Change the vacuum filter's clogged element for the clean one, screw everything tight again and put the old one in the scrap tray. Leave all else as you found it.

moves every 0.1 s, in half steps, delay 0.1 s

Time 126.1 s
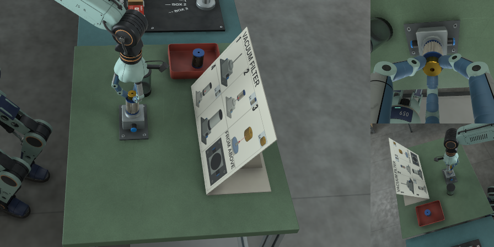C552 R484764475500600500445500417021t500481646i516509646m484510646e406678503

R500500500500608500500
R500500500500610500500
R500498500500604500500
R500498500500566500500
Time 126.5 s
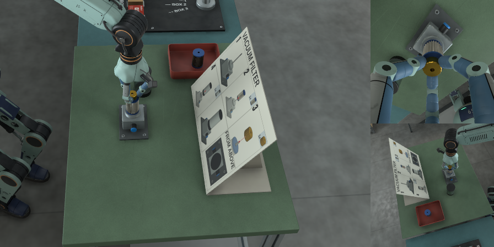C552 R484765475500600500401500485021t500481646i516509646m484510646e406678503

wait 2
R500500500500500500500
Rt500513494i484492492m514489492
Rt500504499i494497498m505496498
R500498500500498500500t500499500i501500500m499500500
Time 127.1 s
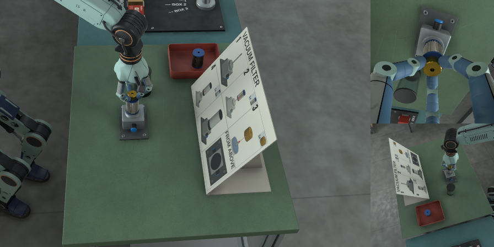C552 R484765475500600500401500514022t500481646i517510646m483510646e405678503

Rt500497500i502502500m497501500
R500500500500490500500t500496499i503502499m497502499
R500500500500452500500
R500500500500412500500i502501500m499501500
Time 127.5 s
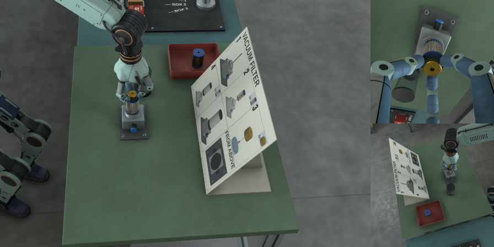C552 R484764475500600500400500506029t500477646i519511646m481511646e405678503

R500502500500392500500m499501501
R500502500500390500500t500499501i501501501m499500501
R500500500500390500500
R500500500500390500500t500499500m499500500
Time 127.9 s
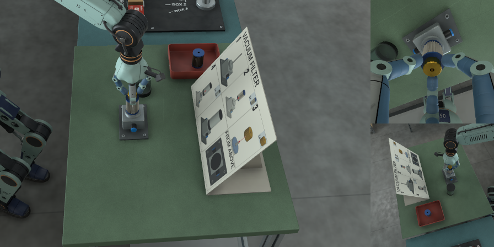C552 R484764475500600500426500432032t500476647i521512646m479512647e406678503

R500500500501390498500i501500500
R500500500501388498500
R500500500500392500500
R500500500500390500500
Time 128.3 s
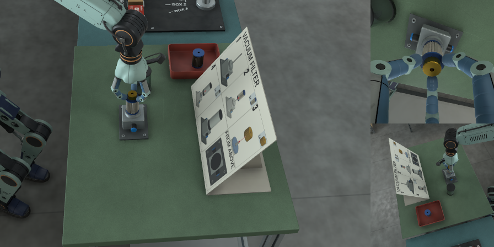C552 R484764474500600500501500400034t500475646i522512647m478512646e406678503

R500500500500390500500
R498500499500388500500
R500500500501388498500
R500500500501390498500
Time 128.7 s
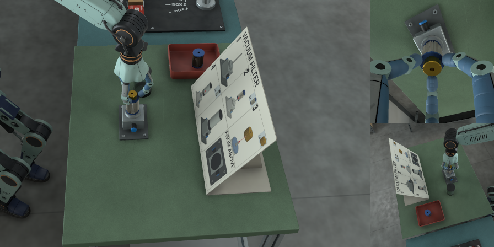C552 R484764474500600500575500433034t500475646i522512647m478512646e406678503

R500500500500390500500
R500500500500390500500
R500500500500390500500
R500500500498392499500
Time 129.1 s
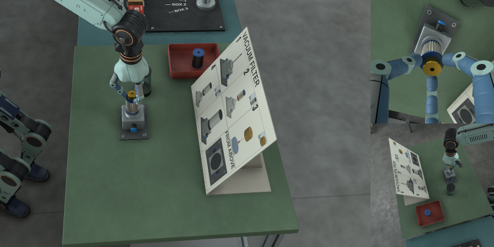C552 R484764474500600500599500511034t500475646i522512647m478512646e406678503

R500500500500390500500
R500500500500388500500
R500500500501390498500
R500500500501390498500
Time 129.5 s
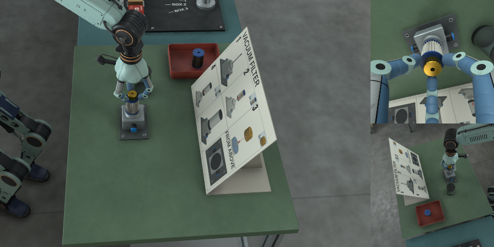C552 R484764474500600500558500581034t500475646i522512647m478512646e406678503

R500500500500390500500
R500500500498390499500
R500500500498390499500
R500500500500390500500
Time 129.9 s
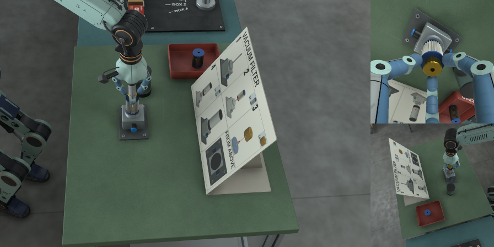C552 R484764474500600500479500598034t500475646i522512647m478512646e406678503

R502500501500392500500
R500500500500396500500
R500500500500436500500
R500500500500478500500
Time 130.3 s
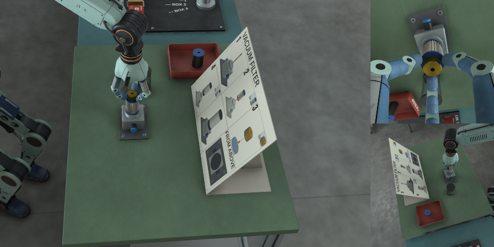C552 R484764475500600500417500556034t500475646i522512647m478512646e406678503

hold
hold
Rt500504500i495498500m504498500
hold
R500500500500502500500t500504500i495497500m504498500
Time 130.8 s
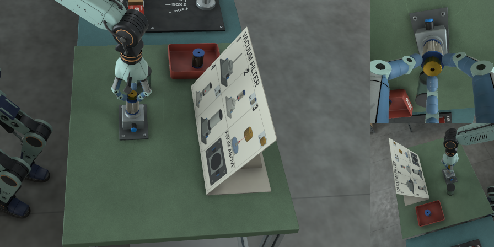C552 R484764475500600500415500553032t500476646i521512647m479512647e406678503

Rt500504500i495497500m504498500
R500500500500502500500t500504500i500499500m501500500
R500500500500510500500t500503499i495497497m505497498
R500500500500544500500t500509495i486492492m513493493
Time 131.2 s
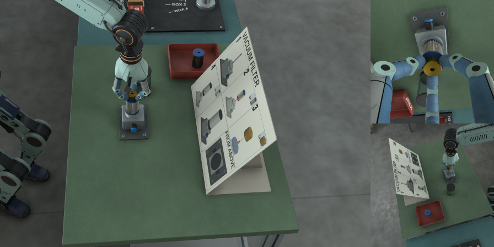C552 R484764475500600500416500554025t500480647i518510648m482511647e406678503

R500500500500582500500t500515492i479488487m520488488
R500500500500598500500t500513493i480490489m517489489
R500498500500602500500t500514493i478490488m518487489
R500498500500602500500t500515493m519487489
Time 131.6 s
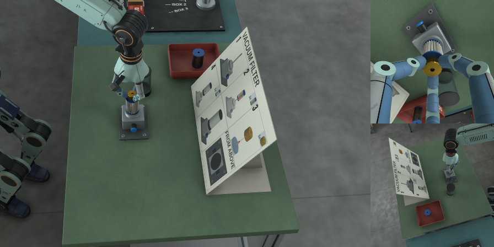C552 R484765475500600500453500588022t500481646i517509646m484510646e406678503

R500498500500600500500i477490488
R500498500500602500500
R500498500500604500500
R500498500500600500500
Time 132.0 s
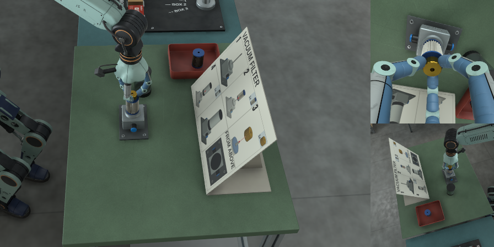C552 R484765475500600500528500596021t500481646i517509646m484510646e405678503

R500498500500602500500
R500498500502600501500
R500500500502598501500
R500500500500586500500
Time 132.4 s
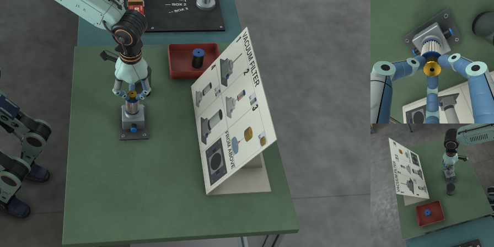C552 R484765475500600500587500550021t500481646i517508646m484510646e405678503

R500498500500572500500i477491487m518487488
R500498500500558500500t500513494i480493490m515488491
R500498500500550500500t500510496i483495492m512490493
R500498500500540500500t500511495i482495491m513489492
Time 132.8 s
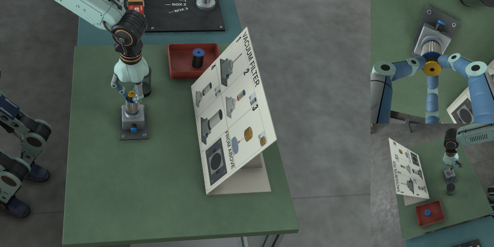C552 R484765475500600500600500496021t500481646i517508646m484510646e405678503

R500500500500530500500t500513494i480494490m515487491
R500500500500516500500t500515493i477493488m516486489
Rt500516492i476493487m517485488
hold
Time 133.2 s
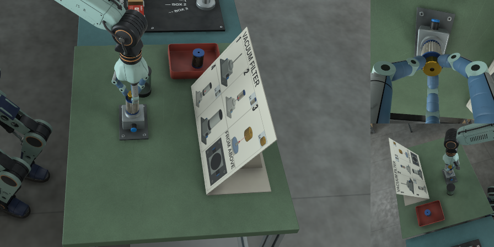C552 R484765474500600500597500474021t500481646i517508646m485510646e405678503

Ri476494487
R500498500t500512494i482493491m513489492
Rt500504499i493498498m505496498
R500498500500500500500t500499500i501501500m499500500
R500498500500498500500t500497500i502502500m497501500
R499496502500496500500t500495500i504503500m496502500
R501480506500484500500t500482500i515510500m484508500
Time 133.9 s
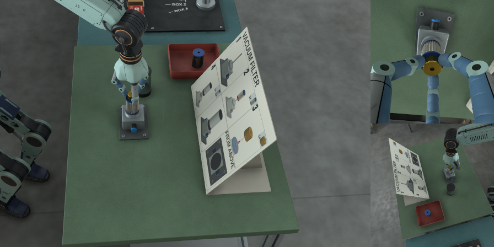C552 R484764474500600500597500475026t500479646i519508647m483512646e405678503

R503466515500472500500t500476500i521514499m478512500
R505464544500464500500t500482500i517511499m482509500
R510474573500462500500
R511492593499460502500i503503500
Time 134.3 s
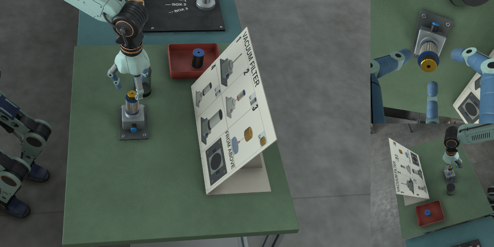C552 R485759479501600500600499493069t500457646i537520646m464521647e404675505

R512512598499460502500t500499500
R511524593502462501500
R510530579503462500500
R508532559501462498500
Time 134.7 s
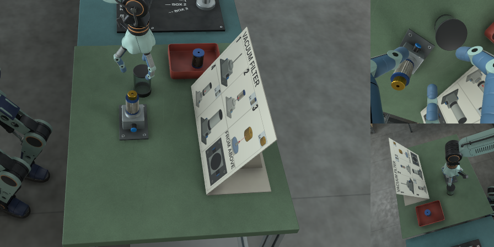C552 R488760499500600499597500523075t500454646i540523646m461523646e405675513

R505526538500464500500
R502514517500478500500
hold
R500500500
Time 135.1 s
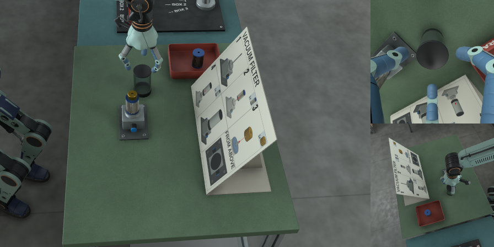C552 R489765508500600499589500546075t500454646i540523646m461523646e407676517

hold
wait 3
R500502500
hold
hold
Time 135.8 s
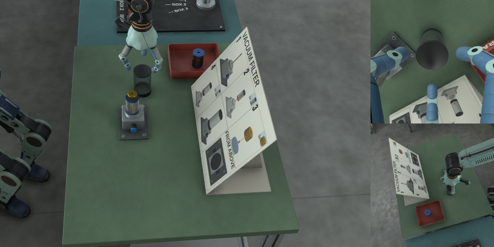C552 R489765508500600500589500546075t500454646i540523646m461523646e407676517

hold
R498516499500482500500
R497534500500466500500
R499546502500462500500
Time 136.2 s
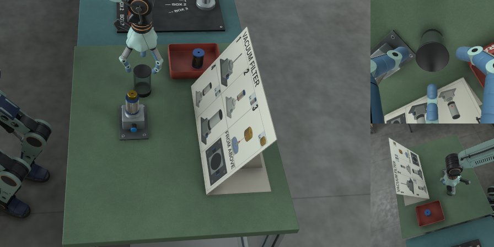C552 R489768508500600500585500553075t500454646i540523646m461523646e407676517

R500548500500462500500
R498542499500460500500
R500534500500462500500
R500520500500478500500
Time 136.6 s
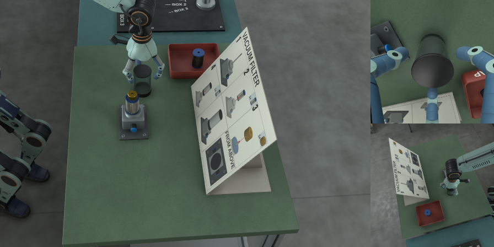C552 R489777508500600500565500576075t500454646i540523646m461523646e410679516

hold
hold
hold
Rt500505500i496497500m504497500
hold
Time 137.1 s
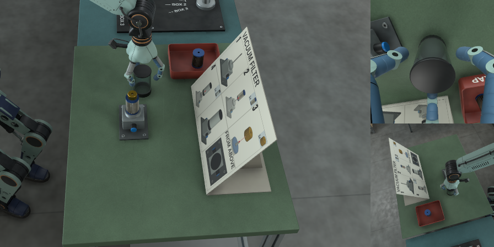C552 R489779508500600500560500580075t500454646i540523646m461523646e411680516

Rt500505500i496497500m504498500
Rt500505500i496498500m504498500
Rt500505500i496498500m504498500
Rt500505500i496498500m504498500
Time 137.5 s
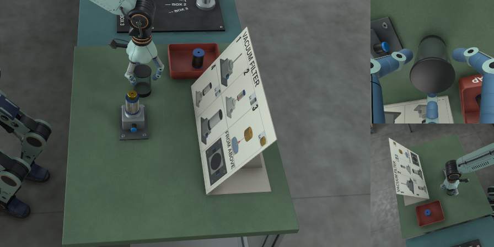C552 R489779508500600500561500580063t500461647i535520646m466520647e411680516

Rt500505500i496498500m504498500
Rt500505500i496498500m504498500
Rt500499500i496498500m499500500
Rt500508498i490494497m510494497
Rt500516494i480489492m520488492
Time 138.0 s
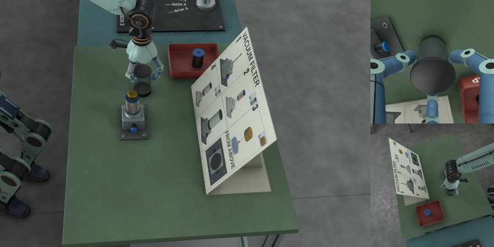C552 R489779508500600500561500580056t500465647i532518647m468519647e411680516

Rt500524491i473484487m529484487
R500490500500490500500
R500472500500476500500t500522492
R500446500501464498500t500521492
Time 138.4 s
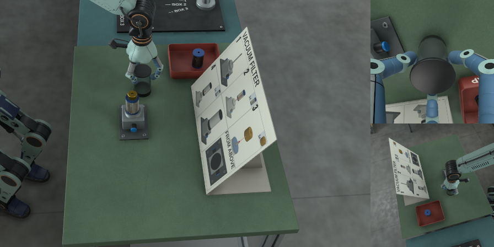C552 R489779508500600500558500581052t500467646i530517646m470517646e411680516

R500424497501460498500m527484488
R499410486500460500500
R497408472499462502500
R496412458500462500500
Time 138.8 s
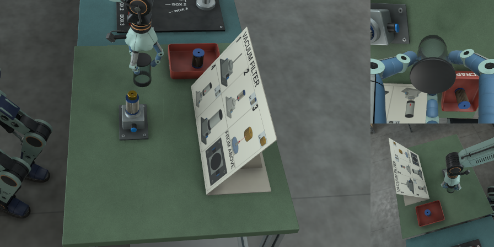C552 R489763507500600500533500594052t500467646i530517646m470517646e406675516

R493422442500462500500
R492432428500460500500
R491444420500460500500
R491458414500462500500
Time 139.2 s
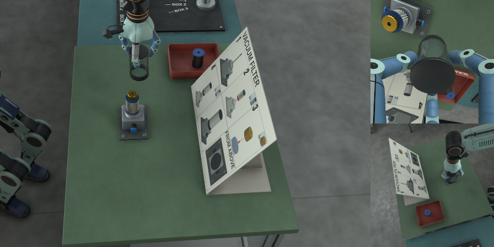C552 R487746495500600500504500600052t500467646i530517646m470517646e403672512

R491474414500462500500
R492492428499462502500
R494512454497460500500
R498518477498470499500
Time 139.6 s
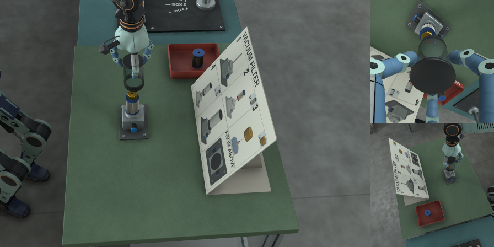C552 R484740477500600501475499597052t500467646i530517646m470517646e402674505

R499508492500486500500
hold
hold
hold
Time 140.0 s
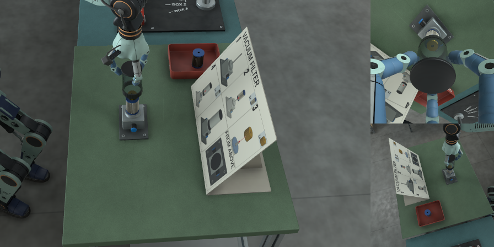C552 R484742474500600500462500592052t500467646i530517646m470517646e403674504

R499514502
R500530500
R500544500
R500554500
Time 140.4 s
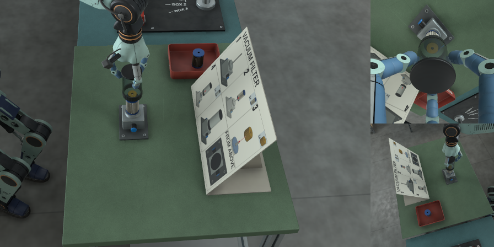C552 R484747474500600500462500592052t500467646i530517646m470517646e403675504

R500560500
R500560500
R497550500
R497538500
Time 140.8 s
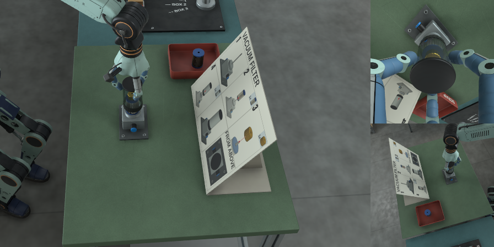C552 R484759474500600500462500592052t500467646i530517646m470517646e405677503

R500528500
R500520500
R500510500
hold
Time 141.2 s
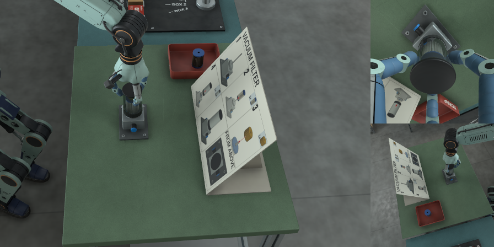C552 R484765474500600500462500592052t500467646i530517646m470517646e406678503

hold
R500504500500520500500
R500504500500544500500
R500504500500570500500
R500504500500592500500
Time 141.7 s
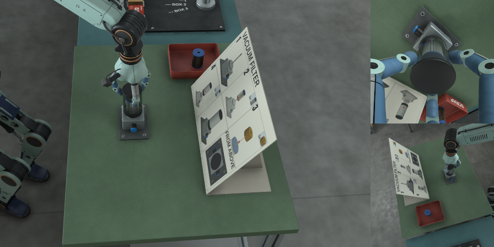C552 R484765474500600500477500597052t500467646i530517646m470518646e406678503

R500504500502600501500
R500504500502606501500
R502504501500606500500
R502504501500604500500
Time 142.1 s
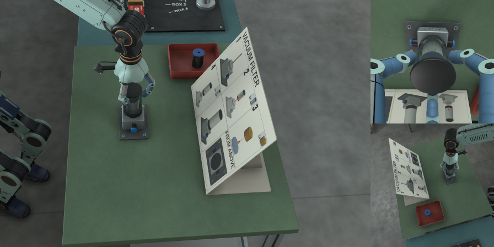C552 R484765474500600500547500589052t500467646i530517646m470518646e406678503

R502504501500604500500
R502504501502604501500
R502504501502604501500
R502504501500604500500
